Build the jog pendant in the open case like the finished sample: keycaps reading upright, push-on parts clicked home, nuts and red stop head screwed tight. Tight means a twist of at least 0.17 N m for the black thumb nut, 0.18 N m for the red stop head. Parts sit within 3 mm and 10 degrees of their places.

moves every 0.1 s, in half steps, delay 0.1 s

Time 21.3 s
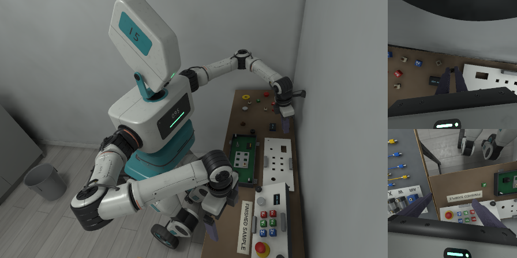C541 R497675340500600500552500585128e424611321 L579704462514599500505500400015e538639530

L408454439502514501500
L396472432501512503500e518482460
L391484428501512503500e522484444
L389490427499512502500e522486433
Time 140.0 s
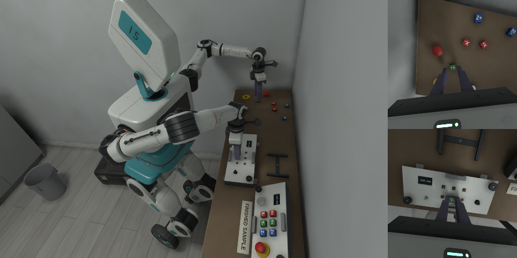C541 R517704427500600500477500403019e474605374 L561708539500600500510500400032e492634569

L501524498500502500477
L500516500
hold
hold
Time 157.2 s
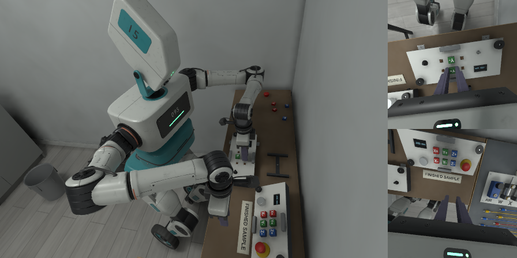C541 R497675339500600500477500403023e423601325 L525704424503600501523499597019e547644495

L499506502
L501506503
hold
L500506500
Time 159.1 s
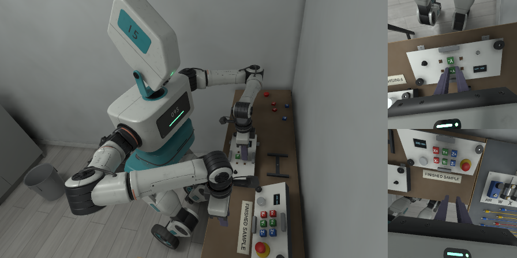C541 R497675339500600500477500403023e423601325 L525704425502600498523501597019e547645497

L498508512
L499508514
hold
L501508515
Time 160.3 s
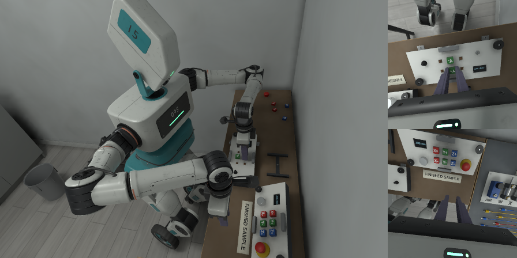C541 R497675339500600500477500403023e423601325 L525704425501600499523501597019e547645497

L499506504
hold
L499508502
hold
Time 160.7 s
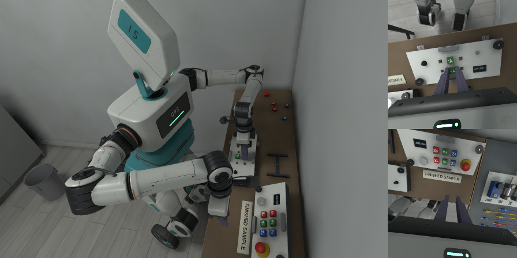C541 R497675339500600500477500403023e423601325 L525704425502600499523501597019e547645497

L500506500
hold
L501508503
L503506503
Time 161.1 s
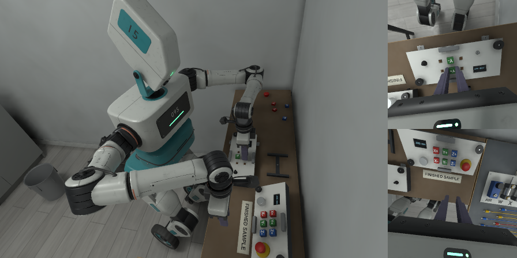C541 R497675339500600500477500403023e423601325 L525704425501600500523500597019e547645497

hold
L505506504
L507508505
L509506504
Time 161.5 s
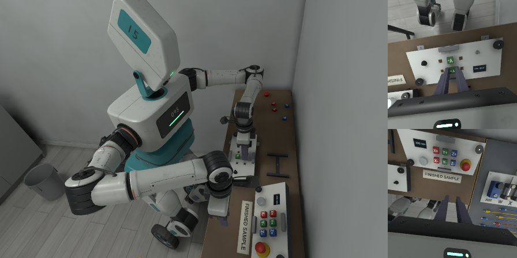C541 R497675339500600500477500403023e423601325 L525704425501600499523501597019e547645497

hold
L511508504
L512506502
L514506503
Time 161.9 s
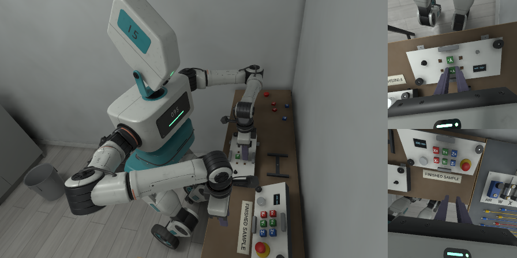C541 R496675339500600500477500403023e423601325 L525704425500600499524501597019e547645498

hold
L512508502
hold
hold
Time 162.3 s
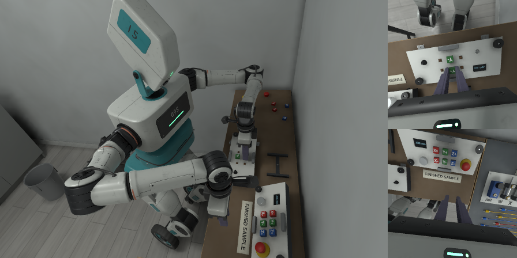C541 R496675339500600500477500403023e423601325 L526704425499600499524501597019e547645498

L514514503502498494500
L513520505
L513524505504498495500
L515524506
L515518506
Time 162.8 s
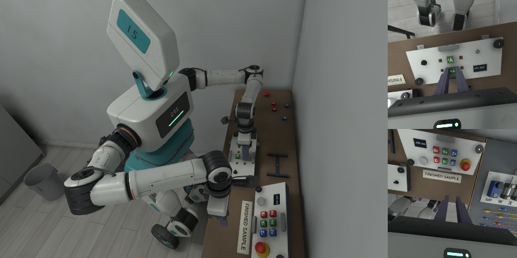C541 R496675339500600500477500403023e423601325 L525705425500600500523500597019e547645497

L515512506
L515506506
L513500505
hold
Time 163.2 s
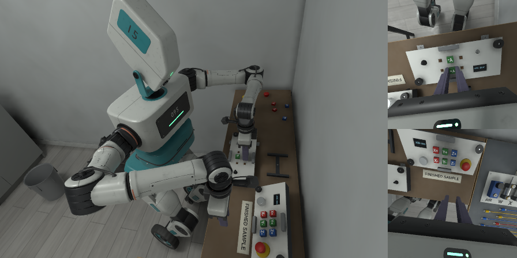C541 R496675339500600500477500403023e423601325 L526705425499600500523500597019e547645497

L514500503
hold
hold
L502500501500500500500
hold
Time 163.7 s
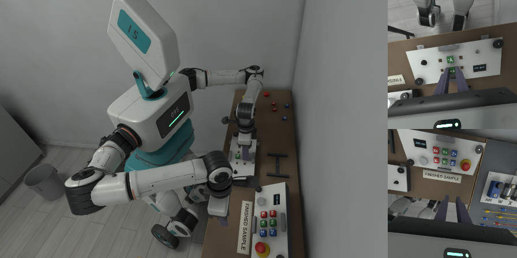C541 R497675339500600500477500403023e423601325 L526705425499600501523500597019e547645497

L502500501
hold
L500500500500500500500
hold
hold
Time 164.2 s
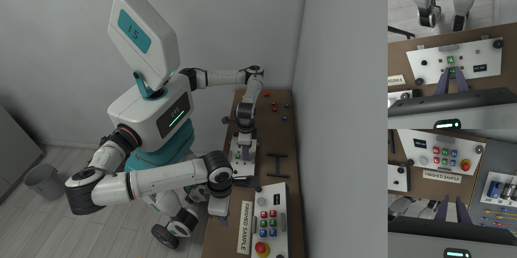C541 R497675339500600500477500403023e423601325 L525705425499600500523500597019e547645497

hold
L500500500500500500510
L500500500500500500504
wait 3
L511488511502502494500
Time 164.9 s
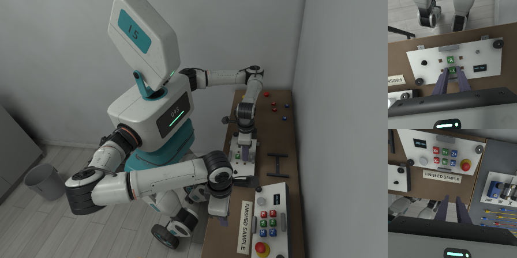C541 R497675339500600500477500403023e423601325 L525705425499600500523500597023e547645497

L525468529501508492510
L543462560501516496500
L556472593502522501500
L562484610502526501500
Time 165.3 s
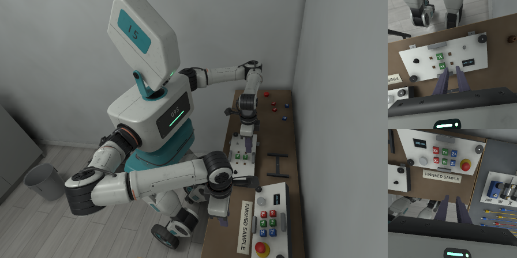C541 R497675339500600500477500403023e423601325 L532699434502600501532499595023e546642504

L565490615500526500500
L565492615500524500500
L565496615502524501500
L567500616503524499500
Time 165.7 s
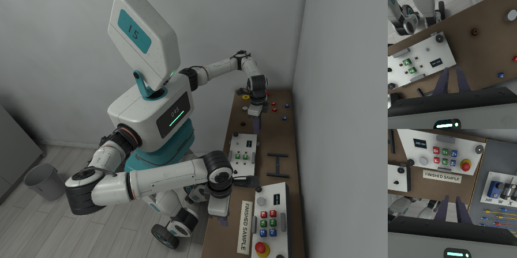C541 R497675339500600500477500403023e423601325 L546696460502600500549499587023e538640531

L569502615503524499500
L569502615502522501500
L567506614502522501500
L568510612503524499500
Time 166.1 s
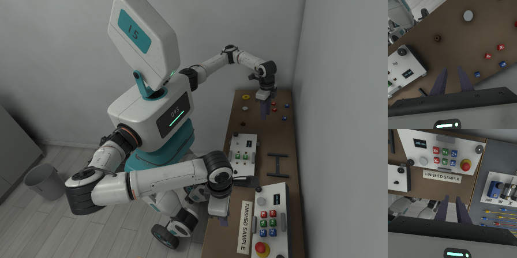C541 R497675339500600500477500403023e423601325 L561697485501600500563499578033e525639549

L570514608503526499500
L564518596501524498500
L557522580501520498500
L543526555503516499500
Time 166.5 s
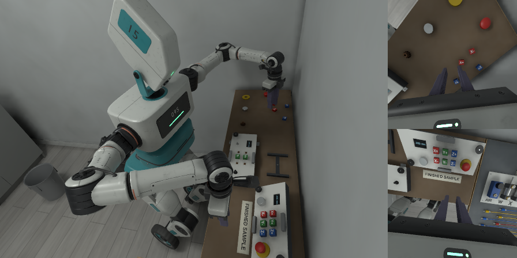C541 R497675339500600500477500403023e423601325 L575700507501600500576499565033e517637556

L529530531503512499500
L515524512501508498500
L505514504
L499506502
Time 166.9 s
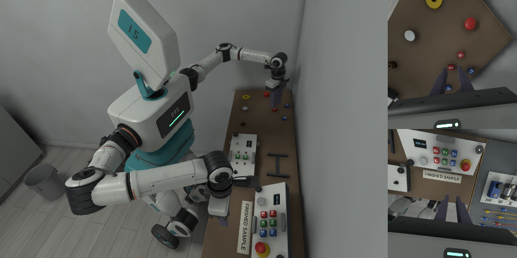C541 R497675339500600500477500403023e423601325 L580706514501600500581499559033e517638556

hold
hold
L496502494499500502500
L493508491499500504500
L496518494
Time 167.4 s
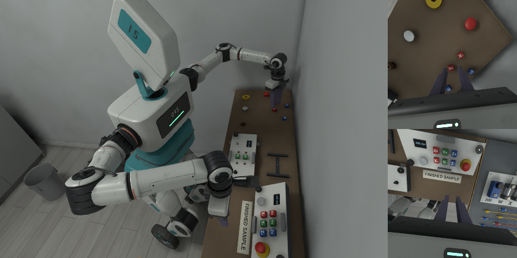C541 R497675339500600500477500403023e423601325 L580706514501600500581499559033e517638556

L499528497
L500530500
L500526500500500500476
L500514500
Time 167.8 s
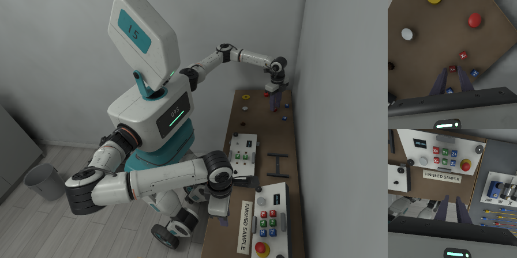C541 R497675339500600500477500403023e423601325 L579711513500600500581500559033e518639555

L500506500
hold
hold
hold
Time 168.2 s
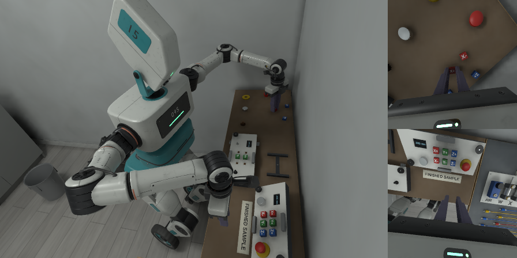C541 R497675339500600500477500403023e423601325 L579714513500600500581500559019e518639555

hold
hold
L500472500
L496442494500506500500
L478434463500542500500
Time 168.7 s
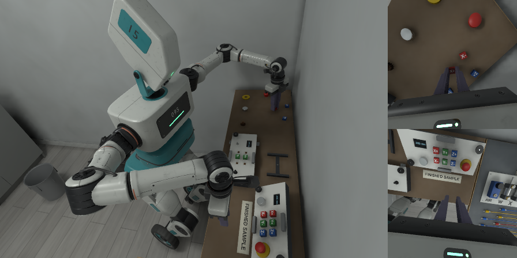C541 R497675339500600500477500403023e423601325 L579709513500600500581500559019e517638556

L454442431502578501500
L438458405502594501500
Re500500500 L429472391499594502500e529498475
L424482385499592502500
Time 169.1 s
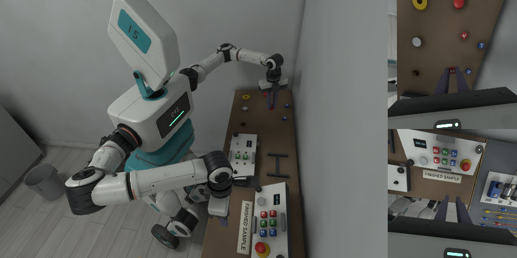C541 R497675339500600500477500403023e423601325 L569698496501600501600499505019e519638554

L423488384499590502500
L423494384501588503500
L423496382501588503500
L423500382499588502500e559502414
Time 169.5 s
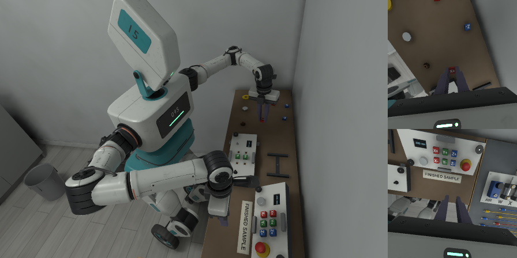C541 R497675339500600500477500403023e423601325 L552696471501600501580500440019e529639544

L423502384499588502500
L424506387499590502500
L427512390499592502500
L439516408497582501500
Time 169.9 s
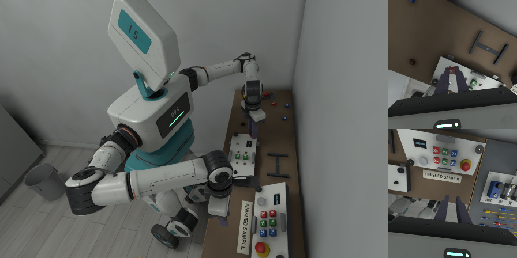C541 R497675339500600500477500403023e423601325 L535696446501600501524501403019e542640522

L456520431497568501500
L474524462499546502500
L491526486499526502500
L499518497
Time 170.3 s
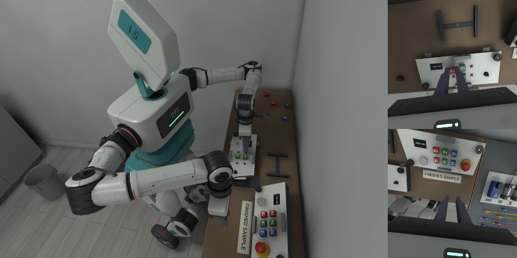C541 R497675339500600500477500403023e423601325 L527701433500600501479501402019e546643505

hold
hold
hold
L500502500
L500506500498500499500
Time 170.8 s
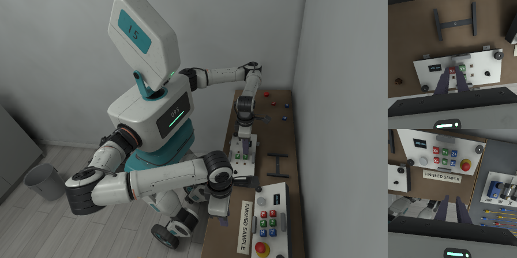C541 R497675339500600500477500403023e423601325 L527703433500600500477500403019e546644505

L500508500
L500510500
L500514500
L500516500
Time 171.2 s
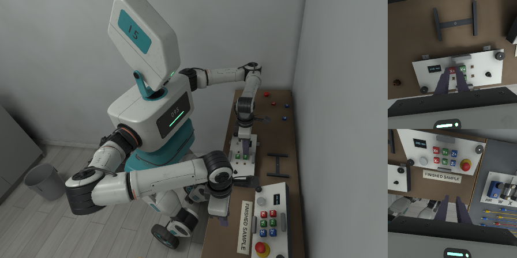C541 R497675339500600500477500403023e423602325 L527705433500600500477500403019e546645505

L500516500
L500518500
L500510500
L500504500
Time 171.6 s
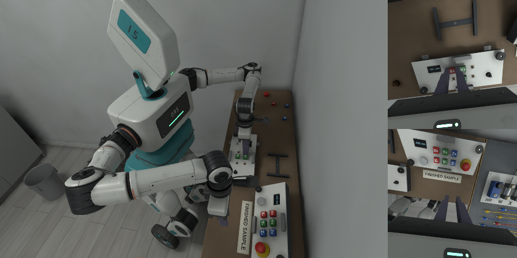C541 R496675339500600500477500403023e423601325 L527705433500600499477500403019e546645505

L500498500
L500492500
L500492500
hold
hold
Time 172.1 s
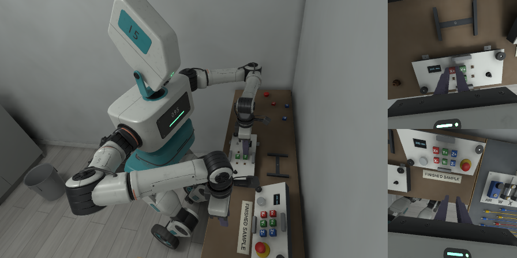C541 R497675339500600500477500403023e423602325 L527705433500600500477500403019e546645505

L500500500
hold
hold
hold
L500500500500500500510
L500500500500500500504
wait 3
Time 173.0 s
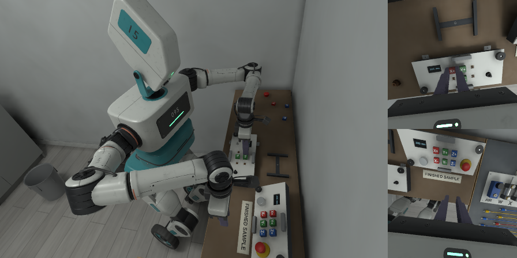C541 R497675339500600500477500403023e423601325 L527705433500600500477500403019e546645505

hold
L500494500
L500480500
L506470511500488500500
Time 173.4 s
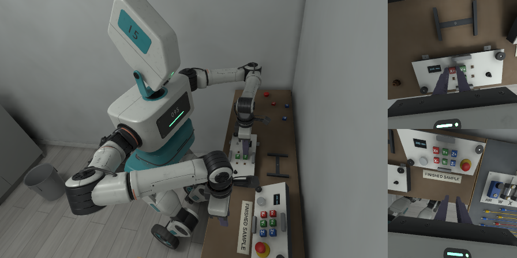C541 R497675339500600500477500403023e423602325 L527704433500600500477500403023e546645505

L520470538502454501500
L538476568500424500510
L556482594500410500500
L564488613500406500500
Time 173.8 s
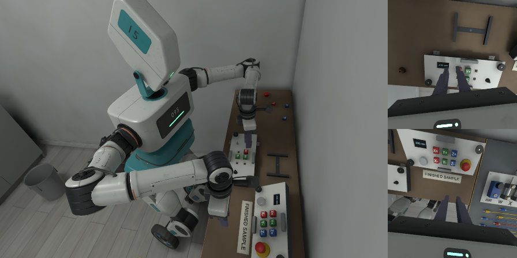C541 R497675339500600500477500403023e423602325 L532698441500600500509499400023e544642514

L568492618502408501500
L570496619502410501500
L570500619500410500500
L568502618500412500500
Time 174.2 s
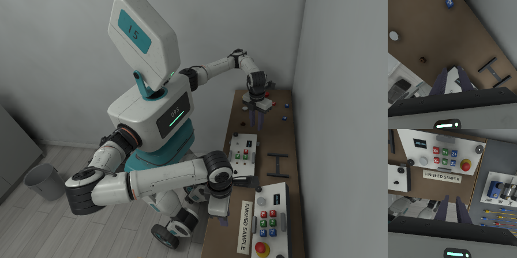C541 R497675339500600500477500403023e423602325 L546696466500600500571500430033e533640539

L568502618502412501500
L570504619502412501500
L570508619503412499500
L570512617503412499500
